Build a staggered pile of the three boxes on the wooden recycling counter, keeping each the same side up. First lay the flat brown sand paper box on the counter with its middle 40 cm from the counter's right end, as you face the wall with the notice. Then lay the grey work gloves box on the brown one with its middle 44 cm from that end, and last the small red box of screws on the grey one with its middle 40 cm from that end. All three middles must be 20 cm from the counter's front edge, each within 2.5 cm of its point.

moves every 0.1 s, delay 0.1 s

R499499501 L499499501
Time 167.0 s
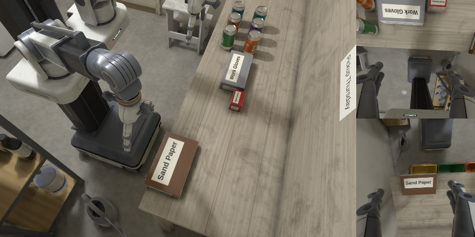C560 R468655332500600500534500594126t500425646i512574647m488574647e451604347 L514655440500600500466500406126t500575645i512426647m488426647e493604451

Lt500502499i500498499m500498499
Lt500510494i500490495m500490495
Lt500519488i500480489m500480489
Lt500523483i500475484m500475484
Lt500518485i500480486m500480486
Lt500511490
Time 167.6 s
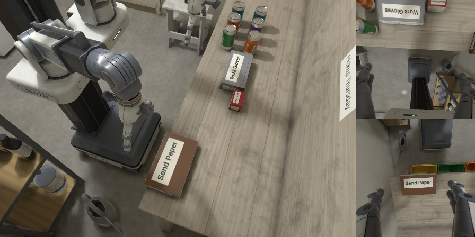C560 R468655332500600500534500594126t500425646i512574647m488574647e451604347 L514655440499600500466500406126t500597630i512403633m488403633e493604451

hold
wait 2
Rt500498499i500503499m500503499
Rt500490494i500510495m500510495
Rt500481487i500520488m500520488
Rt500477483i500524484m500524484
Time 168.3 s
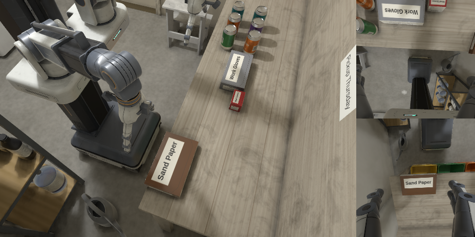C560 R468655332500600500534500594126t500420643i512579645m488579645e451604347 L514655440500600500466500406126t500602626i512398629m488398629e493604451

Rt500481485i500520486m500520486
hold
hold
hold
R501499500500501500500t500501500i500499500m500499500 L500499501500501500500
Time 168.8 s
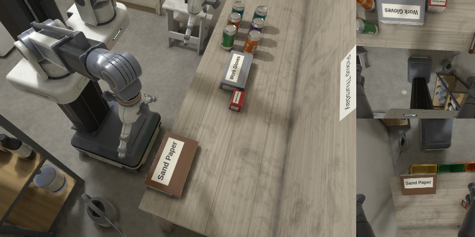C560 R468655332500600500534500594126t500398626i512601629m488601629e451604347 L514655440500600500466500406126t500602626i512398629m488398629e493604451

R508499499500507500500t500505504i500494503m500494503 L502499505498507498500
R516500497500513499500i500494503m500494503 L504500509496514496500
R520503497500516499500t500500501i500499500m500499500 L505502511495518496500
R521507497500518499500t500505503i500497502m500497502 L505504511496518496500
R520511497500518499500t500502502i500502499m500502499 L504505511496518495500
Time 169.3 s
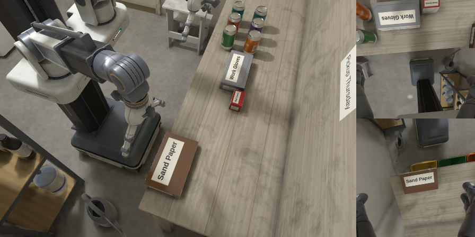C560 R474656330501600501551499586126t500401629i512594633m488594633e458605345 L516656444503600495447497415126t500602626i512398629m488398629e492606457

R518513497500518499500 L503506510496517495500
R516516497500518499500 L503508509495517496500
R514517497500518499500 L503509508495518496500
R512519497501518499500 L503509508496518496500
R510519498500518499500 L502510507496518495500
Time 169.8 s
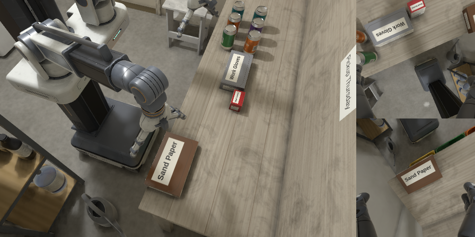C560 R484665328502600501577498564126t500404631i512596633m488596633e465612343 L518661448508598484423496437126t500602626i512398629m488398629e491611466

R508521498500518499500 L501511505495518495500
R507521498500518499500 L501511504495517496500
R507522498500518499500 L501511503496517496500
R506522499500518499500 L501511504496518496500
R505523499500518499500 L501511504496518496500
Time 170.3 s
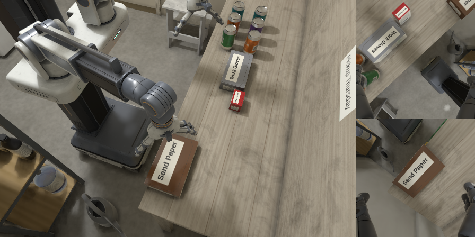C560 R488676327503600500592497539126t500404631i512596633m488596633e468620342 L519666449509596475407499462126t500602626i512398629m488398629e491616472

R504523500500518499500 L501511503496517496500
R502523500500518499500 L500511502495517495500
R501523500500518499500 L500511501495518495500
R500523500500519499500 L500511502495518496500
R500524500500518499500 L501511502496518496500
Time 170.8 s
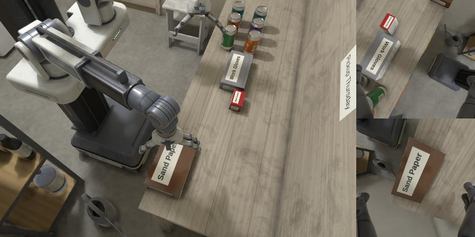C560 R491689326504600499600496506126t500404631i512596633m488596633e469631342 L520673450506593465400505494126t500602626i512398629m488398629e492623477

R500523500500518499500 L500511502496517496500
R500522501501518499500 L500511502496517496500
R500520501501517499500 L499511502495517496500
R500518500500514499500 L499510502496516496500
R500510500500508500500 L499506501497510497500
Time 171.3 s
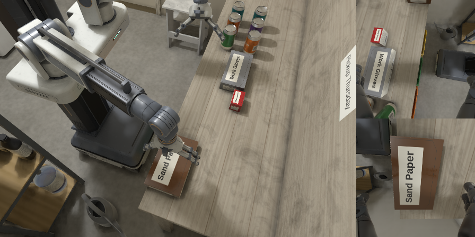C560 R491702326505600499595495470126t500404631i512596633m488596633e468643343 L520680451499589455405513528126t500602626i512398629m488398629e496631483

L499501500499504499500
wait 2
R499499500
hold
R498498500
L499498501
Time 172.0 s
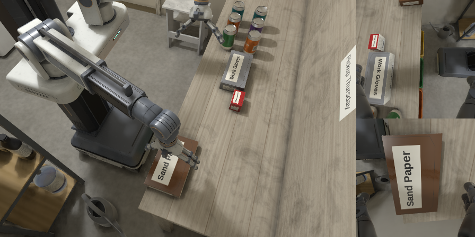C560 R491704326505600499594495466126t500404631i512596633m488596633e468644342 L520681451498589454407515534126t500602626i512398629m488398629e497631483

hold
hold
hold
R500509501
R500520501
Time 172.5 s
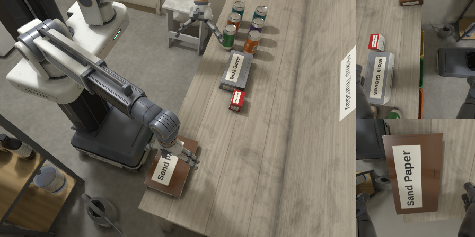C560 R491704326505600498594495466126t500404631i512596633m488596633e468644342 L520681451498589454407515534126t500602626i512398629m488398629e497631483

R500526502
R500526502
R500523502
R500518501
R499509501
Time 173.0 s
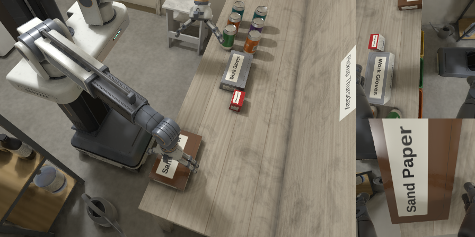C560 R492718326505600499594495466126t500404631i512596633m488596633e469656343 L520681451498589454407515534126t500602626i512398629m488398629e497631483

R499502501
hold
R499499500
R499497500
R499491500
R500483501
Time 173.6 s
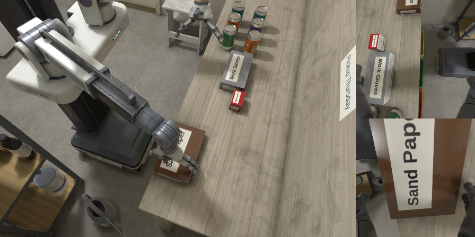C560 R492718326505600499594495466126t500404631i512596633m488596633e469656343 L520681451498589454407515534126t500602626i512398629m488398629e497631483

R499476501
R499473501
R499476500
R501481500
R500489500
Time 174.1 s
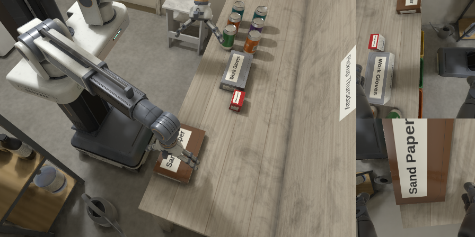C560 R492707327505600498594495466126t500404631i512596633m488596633e469646343 L520681451498589454407515534126t500602626i512398629m488398629e497631483

hold
hold
hold
R505502509
R510505518
R514508525
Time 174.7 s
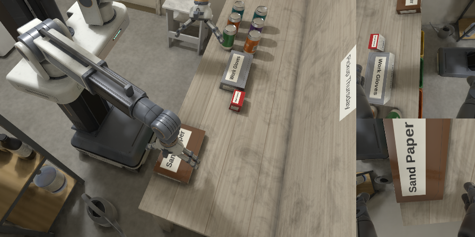C560 R493707329505600499594495466126t500404631i512596633m488596633e471647346 L520681451498589454407515534126t500602626i512398629m488398629e497631483

R515510527500501500500
R511515520
R505520511
R501521503
R501517501
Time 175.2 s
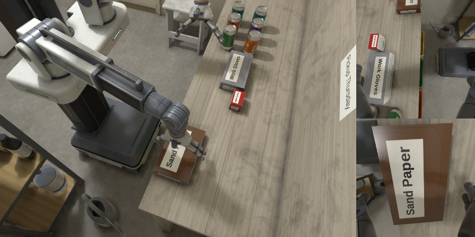C560 R499715338505600498594495465126t500404631i512596633m488596633e475654353 L520681451498589454407515534126t500602626i512398629m488398629e497631483

R500509501
R500502501
hold
hold
Rt500505504i500496502m500496502
Rt500513509i500488508m500488508
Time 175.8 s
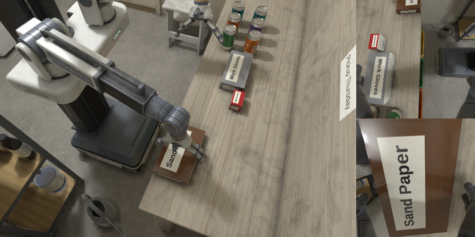C560 R499719338505600499594495465126t500404631i512596633m488596633e475657353 L520681451498589454407515534126t500602626i512398629m488398629e497631483

Rt500513509i500488508m500488508
Rt500512509i500489508m500489508
Rt500510507i500488508m500488508
Rt500510505i500488506m500488506
Rt500512503i500486504m500486504
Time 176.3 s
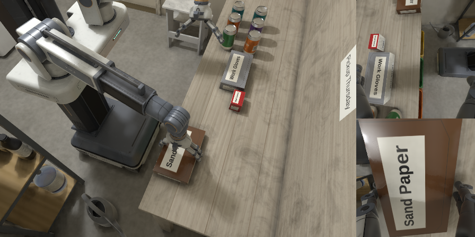C560 R499719338505600499594495465126t500420643i512580643m488580643e475656353 L520681451498589454407515534126t500602626i512398629m488398629e497631483

Rt500505502i500495502m500495502
Rt500516506i500487505m500487505
Rt500530508i500478507m500478507
R499497501t500534507i500473507m500473507
R502489502t500535507i500472507m500472507
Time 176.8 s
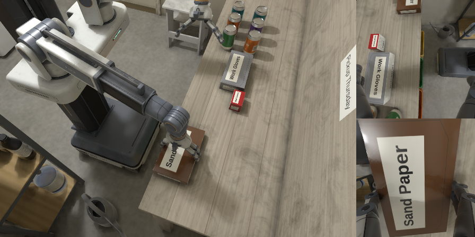C560 R499719338505600498594495465126t500425645i512577645m488577645e475656353 L520681451498589454407515534126t500602626i512398629m488398629e497631483

R508480505t500532507m500471508
R522479512
R536483520
R544489525
R546493526
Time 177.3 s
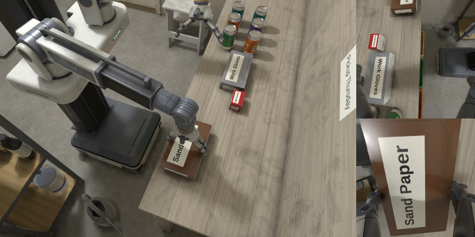C560 R511712344505600498594495465126t500426645i512576645m488576645e488650358 L520681451498589454407515534126t500602626i512398629m488398629e497631483

R546496526
R546497525
R544499525
R541502523
R530506518
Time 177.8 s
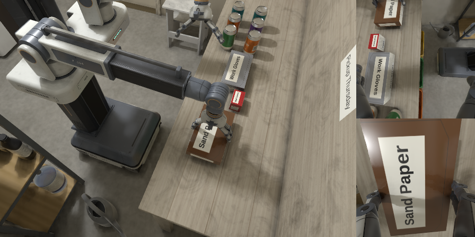C560 R535711358504600498594495465126t500426645i512576645m488577645e511650368 L520681451498589454407515534126t500602626i512398629m488398629e497631483

R518508511
R507505505
R502500502
R499498500500499499500
hold
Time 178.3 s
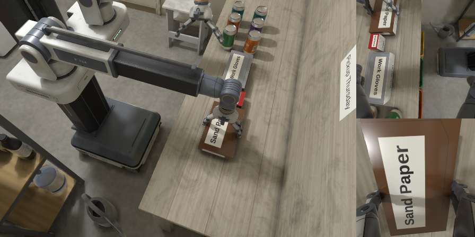C560 R543715362505600498594495465126t500426645i512576645m488577645e516653370 L520681451498589454407515534126t500602626i512398629m488398629e497631483

hold
R499502500
R499506501
R499508501
R499507501
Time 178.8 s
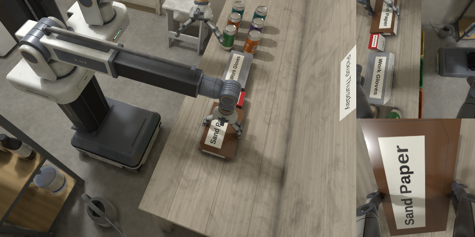C560 R543717362505600499594495466126t500426645i512576645m488577645e515655370 L520681451498589454407515534126t500602626i512398629m488398629e497631483

R499503500
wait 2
Rt500524506i500479506m500479506
R499497500t500508503i500493503m500493503
R499495501t500499500i500501500m500501500
R499492501t500498500i500502499m500502499
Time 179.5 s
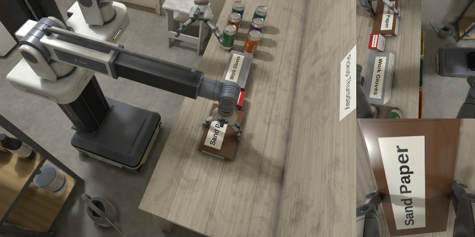C560 R543718362505600498594495466126t500423644i512578644m488578645e515656370 L520681451498589454407515534126t500602626i512398629m488398629e497631483

R499484501t500498499i500503498m500503498
R500475502t500497499i500504497m500504497
R504465510500500498500t500487491i500512491m500511492
R510459520501500495500t500486490i500513491m500511492
R517463531501500492500t500489492i500508494
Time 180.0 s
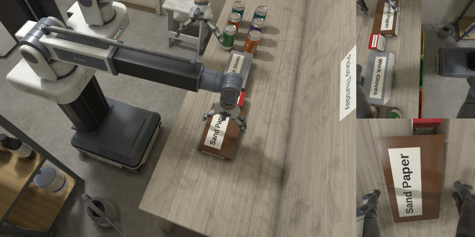C560 R545704366509600499594491466126t500413638i512587638m488587639e515644374 L520681451498589454407515534126t500602626i512398629m488398629e497631483

R522471538501499491500i500504498
R525482544502499490500
R525490546502499490500
R525495546502499490500
R524498543502499491500
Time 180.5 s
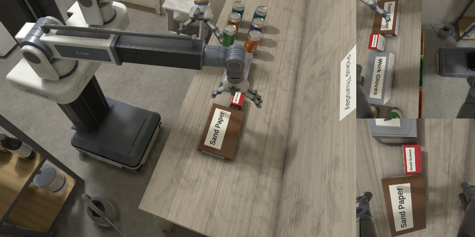C560 R559696388526597502591476467126t500407634i512591636m488591635e518639391 L520681451498589454407515534126t500602626i512398629m488398629e497631483

R517505532501499493500
R510510520501500495500
R503508509
R500502503
hold
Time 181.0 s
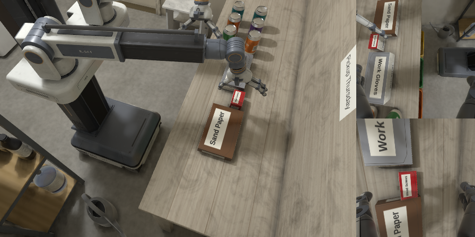C560 R564699398532595503590470467126t500407634i512591636m488591635e520642399 L520681451498589454407515534126t500602626i512398629m488398629e497631483

hold
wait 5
R497510500t500509507i500490507m500492506
R495522501500499500500t500513509i500486509m500488508
R495530502t500513509i500486509m500488508
R496531502t500514506i500486506m500488507
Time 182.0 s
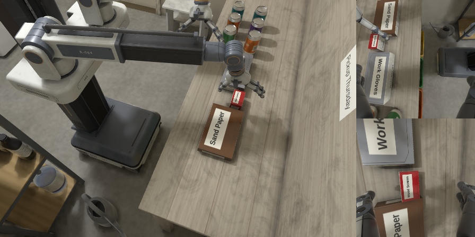C560 R564704398532595503590470467126t500414639i512585640m488586639e519647399 L520681451498589454407515534126t500602626i512398629m488398629e497631483

R498527501t500512504i500487504m500489505
R499520500t500509502i500489502m500489503
R498511500t500503501i500487501m500490502
Rt500502500i500488500m500487500
Rt500503500i500489500m500488500
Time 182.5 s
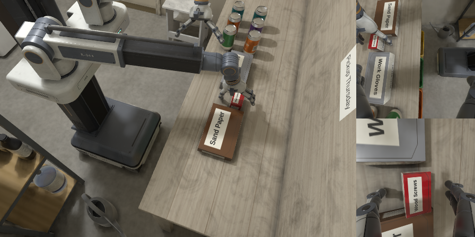C560 R563716399532595504590471468120t500430646i512566647m488569647e518657399 L520681451498589454407515534126t500602626i512398629m488398629e497631483

Rt500509500i500489500m500489500 L499499500
R500501500t500510500i500496500m500489500
Rt500512500i500496500m500495500
Rt500510500i500497500m500496500
R499499500t500510500m500498500
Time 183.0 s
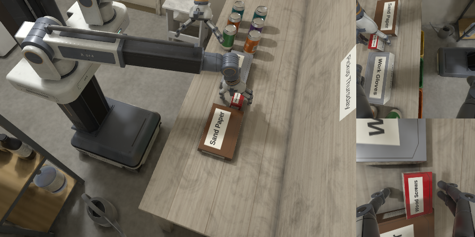C560 R563717399532595504590471468094t500441646i512552647m488552647e519657399 L520681451498589454407515534126t500602626i512398629m488398629e497631483

Rt500501501i500497500m500495500
Rt500511501i500488500m500486500
Rt500523499i500479499m500478499
R499497500t500503499i500497500m500497500
R499495500t500504499i500495500m500495500
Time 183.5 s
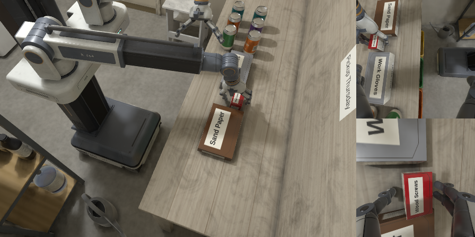C560 R563717399532595503590470468060t500459646i512537647m488537647e518657399 L520681451498589454407515534126t500602626i512398629m488398629e497631483

R499493499t500501499i500492500m500492500
Rt500506500i500488500m500488500
Rt500511500i500488500m500488500
Rt500512500i500501500m500501500
Rt500503499i500497499m500498499
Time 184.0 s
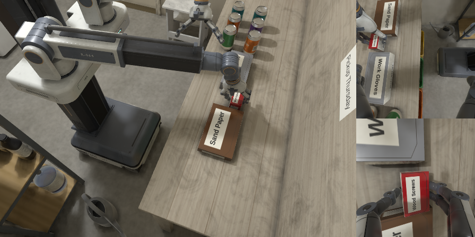C560 R563715398532595503590470468049t500463646i512530647m488529647e518656399 L520681451498589454407515534126t500602626i512398629m488398629e497631483

Rt500513497i500487497m500488497
Rt500523493i500475493m500476493
Rt500530490i500473491m500473491
Rt500530490m500475492
Rt500532489i500474492m500475492
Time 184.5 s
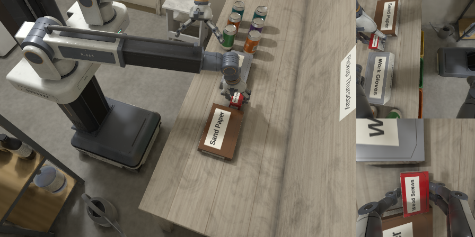C560 R563715398532595504590470468046t500465645i512528646m488527646e518656399 L520681451498589454407515534126t500602626i512398629m488398629e497631483

hold
R498498501
hold
hold
hold
R499487500 Lt500494505i500507504m500507504
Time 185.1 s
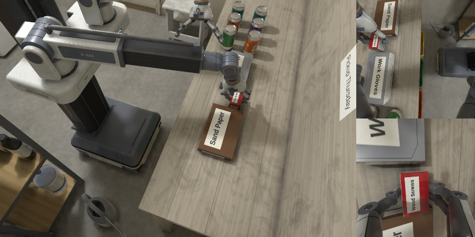C560 R563715399532595504590471468045t500465645i512528646m488527646e518656399 L520681451498589454407515534126t500602626i512398629m488398629e497631483

R498474499 Lt500488510i500513508m500513508
R496460495 Lt500488510i500513508m500513508
R493453489 Lt500488510i500512508m500512508
R487457475 Lt500496504i500504503m500504503
R481468462 L500499500t500492505i500506503m500506503
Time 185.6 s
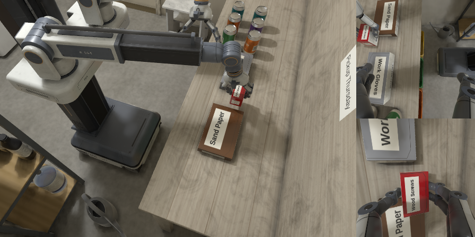C560 R560697393532595503590470468045t500465645i512528646m488527646e515641395 L520681451498589454407515534126t500588638i512413639m488413639e496631483

R477478453 L509498498t500495503i500503502m500503502
R476485451 L519498497t500490505i500506503m500506503
R475490450 L531499497t500481508i500513506m500513506
R475493450 L539500496t500499500i500500501m500500501
R475493451 L545501495t500493503i500506503m500506503
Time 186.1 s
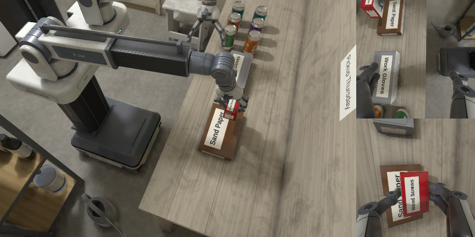C560 R549691370533594504590470468045t500465645i512528646m488527646e507636378 L530681450498589454407515534126t500574645i512422643m488422643e504631482

R476494451 L547502494t500508497i500498500m500498500
R476495451 L548504493t500507497i500498499m500498499
R475497450 L547506492m500496498
R475498451 L546511494
R475498453 L543517496
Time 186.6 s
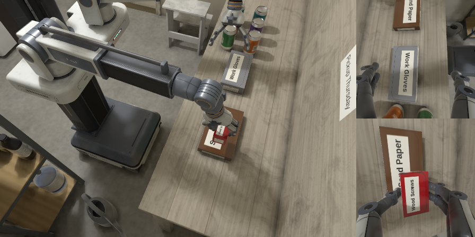C560 R535690341533594504590470468045t500465645i512528646m488527646e494635351 L558685446497589454407515534126t500582641i512419642m488419642e535633478

R476497454 L536525498
R477497456 L527529499
R481498465 L515526500
R486498476 L506519500
R492497488 L501509501
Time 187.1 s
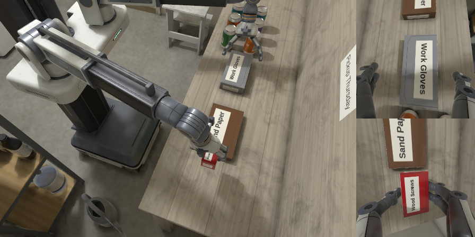C560 R525690321533594504590470468045t500465645i512528646m488527646e485634334 L571698445498589454407515534126t500583641i512419642m488418642e547645477

L499502501
hold
R499498501
hold
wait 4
L497507500
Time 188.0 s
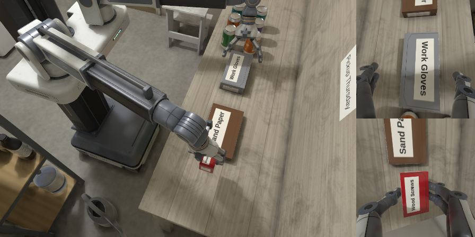C560 R525690320532595504590470468045t500465645i512528646m488527646e485634333 L571699445498589454407515534126t500583641i512419642m488418642e547645477

L495516500
L496523500
L497526501
L498526501
L498522501
